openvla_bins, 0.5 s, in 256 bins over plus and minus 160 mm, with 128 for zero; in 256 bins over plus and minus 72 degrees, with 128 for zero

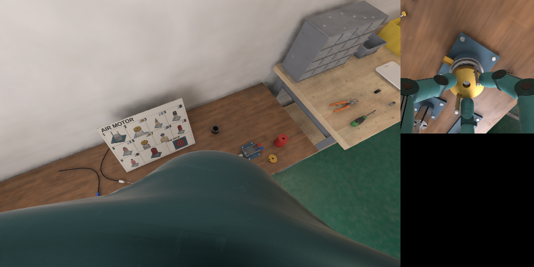R -337 357 796, 0 44 90, 44 81 -39, 34, tips 0 -24 151, 23 13 151, -22 13 151. Base. Camera 948, 0 -44 -90

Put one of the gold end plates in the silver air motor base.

128 131 134 128 128 128 33 128 128 128 128 128 128 128 128 128 128 128 128
